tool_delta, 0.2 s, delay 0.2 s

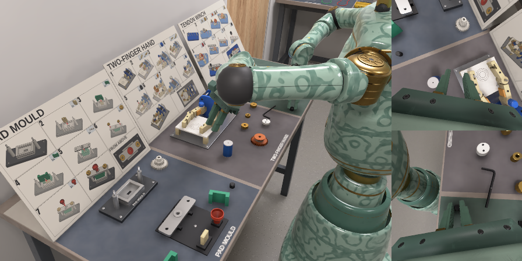R 378 719 1162, -13 87 -48, -97 0 24, 15. L 55 645 927, -41 89 -19, -42 0 91, 30. Base. Camera 1539, 0 58 81, 100 0 0

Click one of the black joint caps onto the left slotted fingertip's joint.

R501501498500500500485 L501499501500500501500 B500500500
